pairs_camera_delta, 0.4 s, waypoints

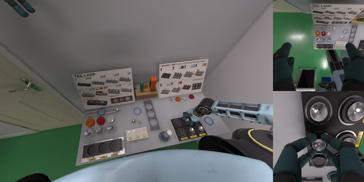R 374 210 665, 0 58 81, 18 80 -58, 7, tips 19 -11 130, 19 13 131, -19 14 130, -19 -12 131. L -360 -207 233, 0 59 81, 98 -15 11, 112, tips 19 66 131, 19 -66 131, -19 -66 131, -19 66 131. Base. Head -10 54. Camera 713, 0 -59 -81

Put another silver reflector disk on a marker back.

R: position x=+0 y=+1 z=+2 rotation rx=-0.1 ry=-0.2 rz=+0.2 grip=+1 thumb thumb_x=+0 thumb_y=-1 thumb_z=+0 index index_x=+0 index_y=+1 index_z=+0 middle middle_x=+0 middle_y=+1 middle_z=+0 ring ring_x=+0 ring_y=-1 ring_z=+0 | L: position x=+0 y=+0 z=+0 rotation rx=+0.1 ry=+0.0 rz=+0.0 | base forward=+0 left=+0 turn_left=+0.0
